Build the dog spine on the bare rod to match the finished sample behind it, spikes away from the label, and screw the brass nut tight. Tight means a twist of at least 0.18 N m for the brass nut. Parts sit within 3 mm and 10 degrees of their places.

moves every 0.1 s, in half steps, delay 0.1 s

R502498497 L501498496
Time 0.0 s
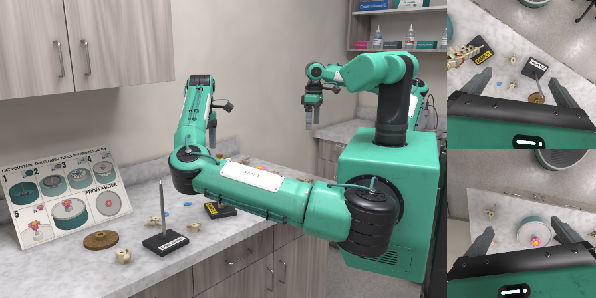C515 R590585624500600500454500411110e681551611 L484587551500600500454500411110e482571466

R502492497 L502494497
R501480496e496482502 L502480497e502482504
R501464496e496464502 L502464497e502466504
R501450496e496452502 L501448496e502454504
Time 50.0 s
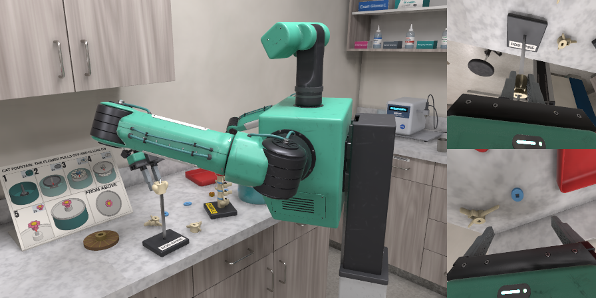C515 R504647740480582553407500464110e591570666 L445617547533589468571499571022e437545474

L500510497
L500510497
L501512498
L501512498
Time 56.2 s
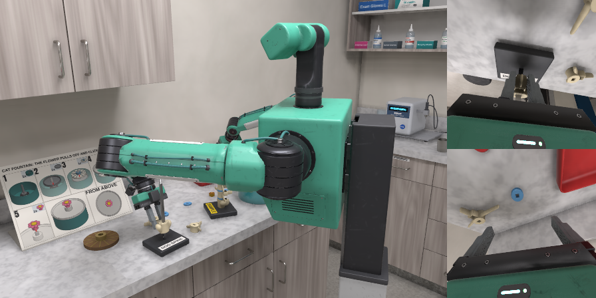C515 R504647740480582553407500464110e591570666 L445652547532589468571500570022e436566479

L504508495
hold
hold
hold
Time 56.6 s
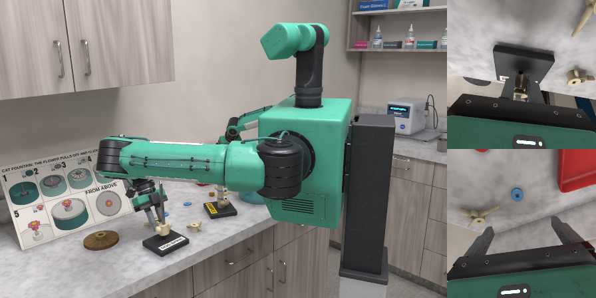C515 R504647741480582553407500464110e591570666 L445654547532589468571500570022e436567479

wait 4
L504500495
L502502497
L502506497
L502506497
L502506497
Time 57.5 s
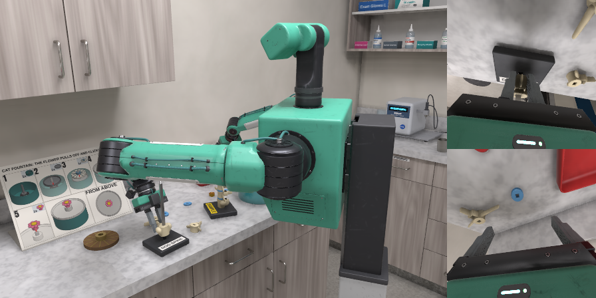C515 R504647740480582553407500464110e591570666 L445655547532589468571500570022e436568479

L504506495
L504506495
L504506495e503502510
L504506495
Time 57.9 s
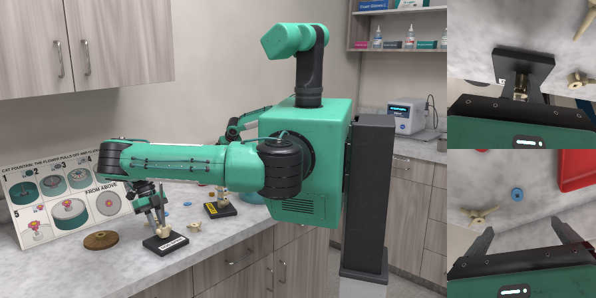C515 R504647741480582553407500464110e591570666 L445656547532589468571500570022e436569480

L504506495
L504508495
L504506495
L504506495
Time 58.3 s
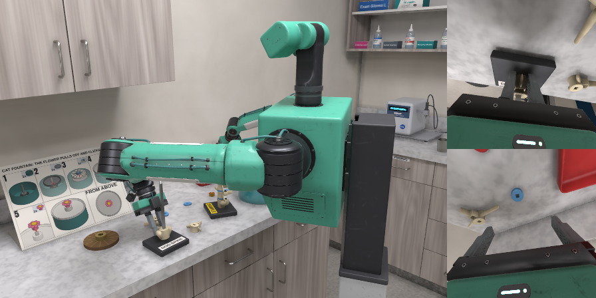C515 R504647741480582553407500464110e591569666 L445658547532589468571500570022e436569480

L504506495
L504506495
L504506495
hold
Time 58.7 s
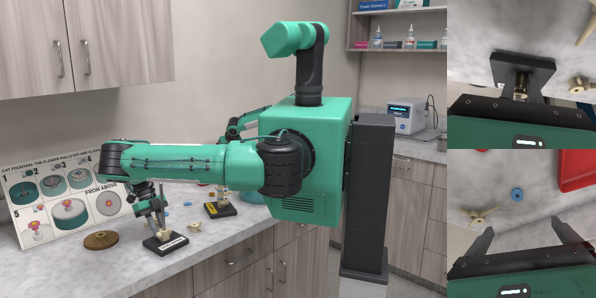C515 R504647741480582553407500464110e591569666 L445659547532589468571500570022e436570480

L502498497
hold
hold
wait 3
L502498497500500500516
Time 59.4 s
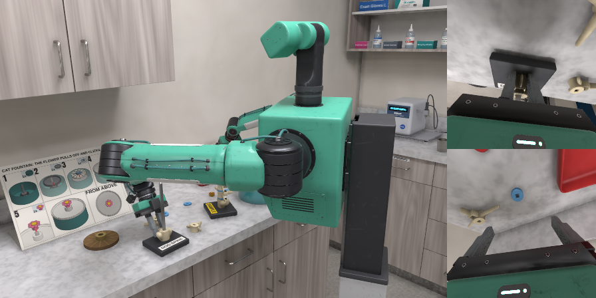C515 R504647740480582553407500464110e591569666 L445659547532589468571500570022e436570480

hold
hold
L501498496
hold
hold
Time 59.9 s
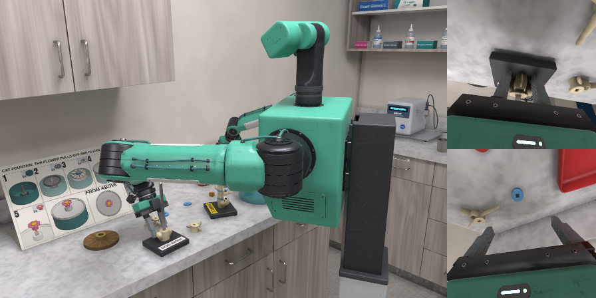C515 R504647740480582553407500464110e591569666 L445659547532589468571500570038e436570480

L500496500
L498482506
L492464514
L481444518
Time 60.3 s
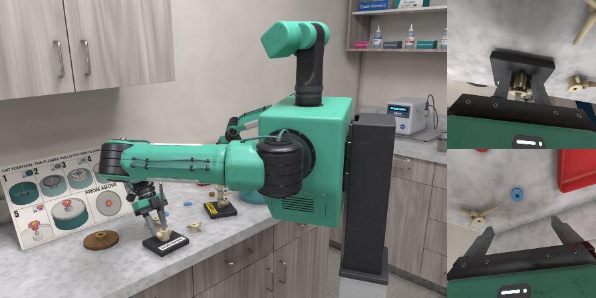C515 R504647740480582553407500464110e591569666 L444656548532589468571500570038e436569481

L471434515e505472516
L455438496500504500500
L442448474500508500500
L437460457500510500500
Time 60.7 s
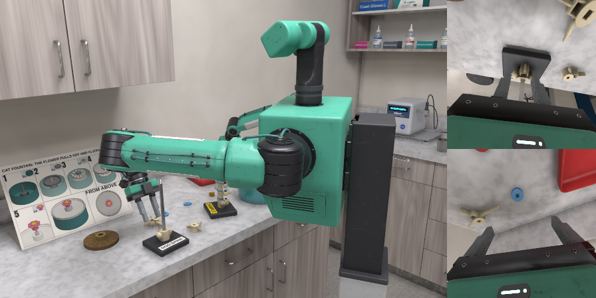C515 R504647741480582553407500464110e591569666 L435643548532589467573500568038e436563480

L439464449500510500500e494480475
L447468440500514500500
L454470432500516500500
L460472427500518500500e492478454
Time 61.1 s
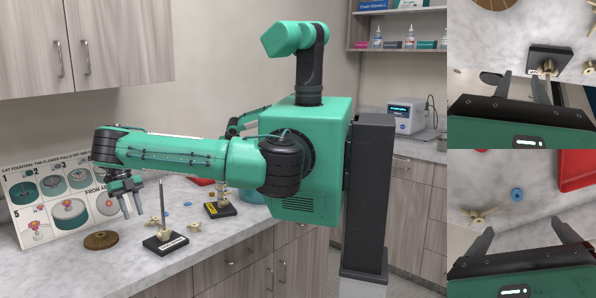C515 R504647741480582553407500464110e591569666 L423637537528589464579499561038e434558471

L460474424500520500500
L460476424500520500500
L460478427500518500500e497484455
L467484440500516500500
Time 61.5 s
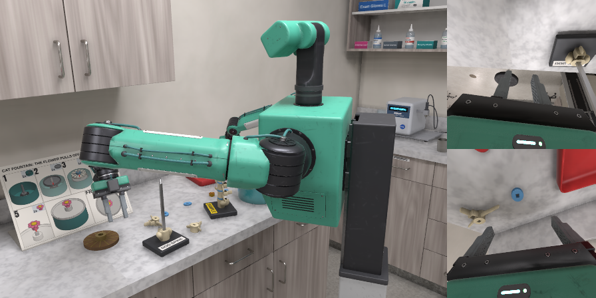C515 R504647740480582553407500464110e591569666 L414632522523589461587499549038e433554460

L478490456500512500500e496516469
L485494466500510500500e492568461
Re493506500 L487494470500508500500e493620457
L489496474499502502500e499608469
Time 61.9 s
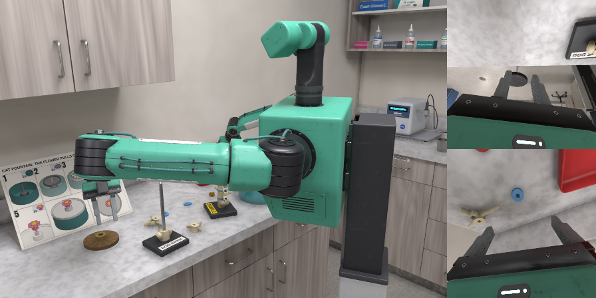C515 R504647741480582553407500464110e591570666 L410630515520589459591499542038e432565450

hold
L499498494
hold
hold
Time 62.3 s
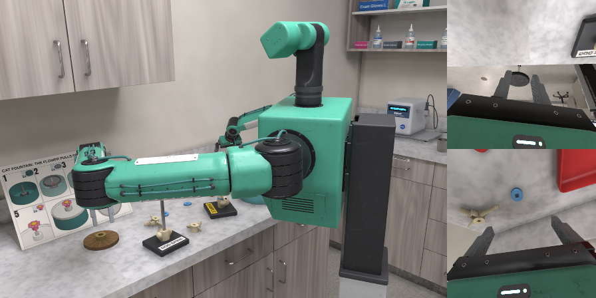C515 R504647741480582553407500464110e591569666 L409630513520589459590500543038e432572448

hold
R501504496500500500470
R502514494500502500460
R504526495500504500460
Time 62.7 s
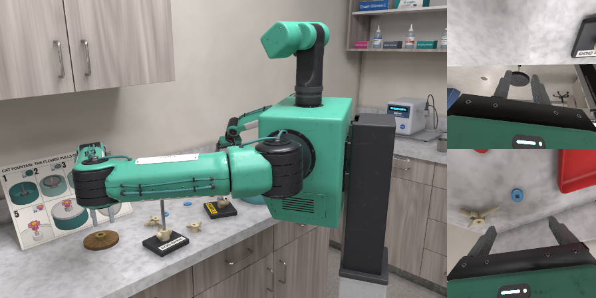C515 R504649740480582553406500465079e590570666 L409630513520589459590500543038e432572448

R504532498500504500463
R504536498500504500500
R502534497502504501500
R501530496502504501500
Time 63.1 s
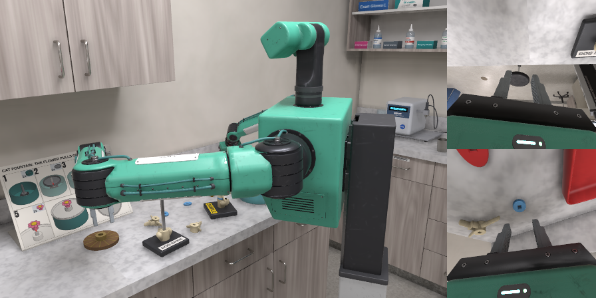C515 R504657740482582554405500468042e588572666 L409630513520589459590500543038e432572448

R501528496500504500500
R501522496
R501514498500502500500
R501504498
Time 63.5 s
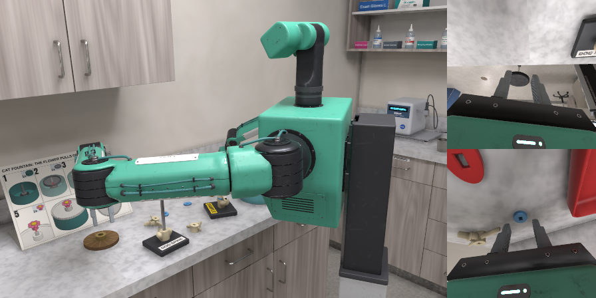C515 R504662740483582554405500470042e585574666 L409630513520589459590500543038e432572448

hold
hold
hold
R501498496
R502502497
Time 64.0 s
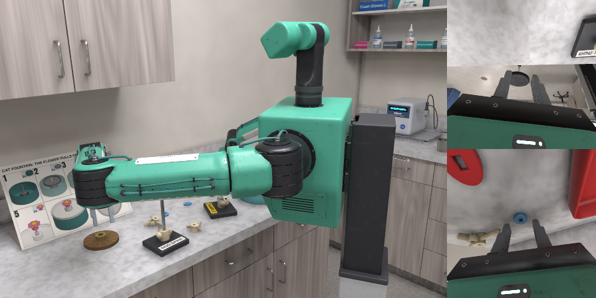C515 R504662740483582554405500470042e585574666 L409630513520589459590500543038e432572448

R502504497
R502504497
R501502496
R500500497
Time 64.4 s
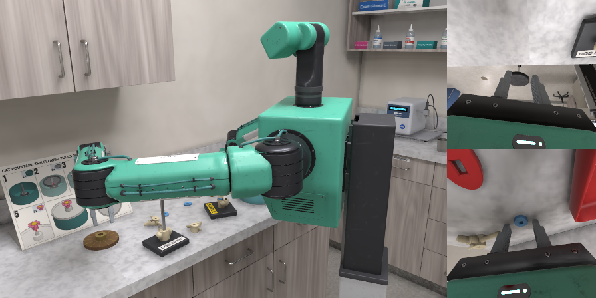C515 R504664740483582554405500470042e584574666 L409630513520589459590500543038e432572448

R500500497
hold
R502500497
L502498497
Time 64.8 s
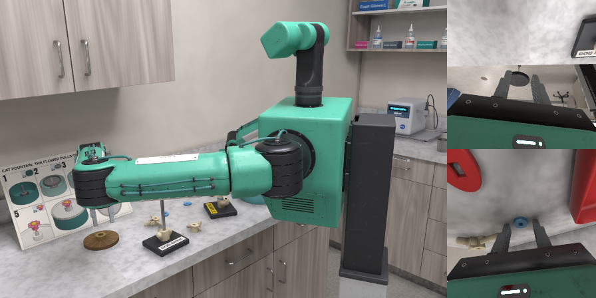C515 R504665740483582554405500470042e584574666 L409630513520589459590500543038e432572448

hold
R501498498
R501500498
hold
hold
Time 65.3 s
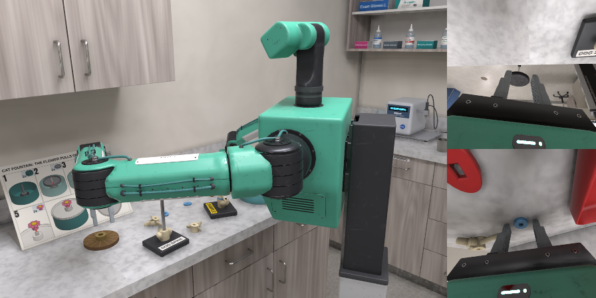C515 R504665740483582554405500470042e584575666 L409630513520589459590500543038e432572448

R501498498
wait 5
R500498497500500500496
hold
hold
hold
hold
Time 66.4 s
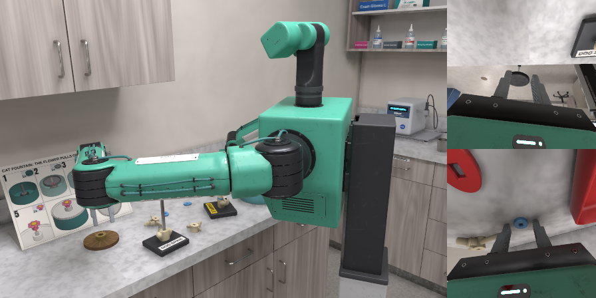C515 R504665740483582554405500470038e584575666 L409630513520589459590500543038e432572448

R501498498500500500496
hold
R501498498502500501496
hold
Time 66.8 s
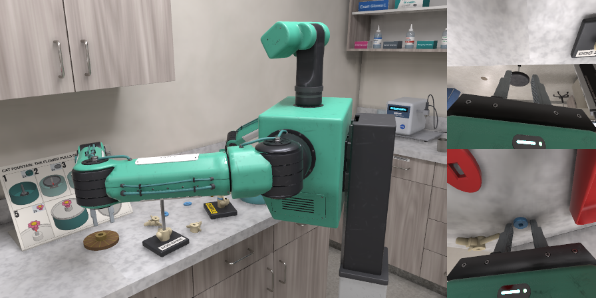C515 R504665740483582554405500470030e584575666 L409630513520589459590500543038e432572448

R501498498500500500496
hold
R500498497500500500496
hold
hold
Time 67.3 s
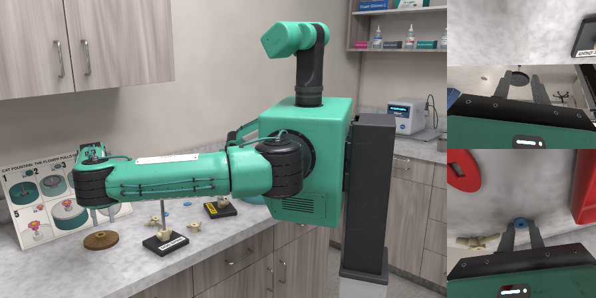C515 R504665740483582554405500470026e584575666 L409630513520589459590500543038e432572448

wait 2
R502494497
R502490497
R501488498
R501488498
hold
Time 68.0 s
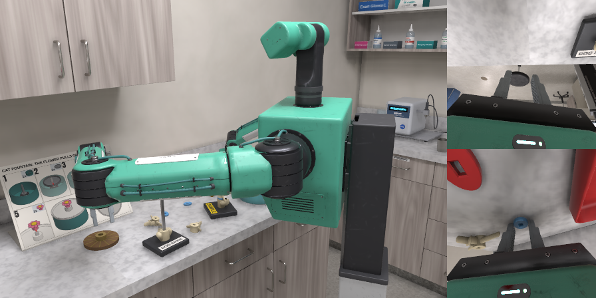C515 R504664740483582554405500470026e584574666 L409630513520589459590500543038e432572448

hold
hold
R502474494
R503450492
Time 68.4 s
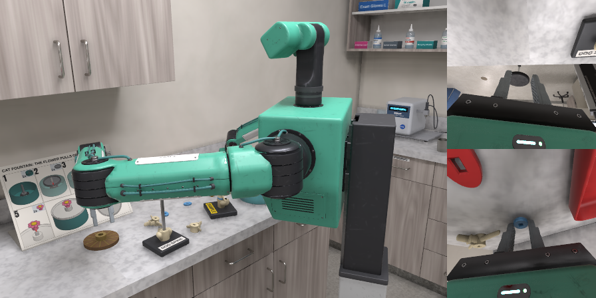C515 R504663740483582554405500470026e585574666 L409630513520589459590500543038e432572448

R507426488
R506412482
R507408475500496500500
R505410466500492500500
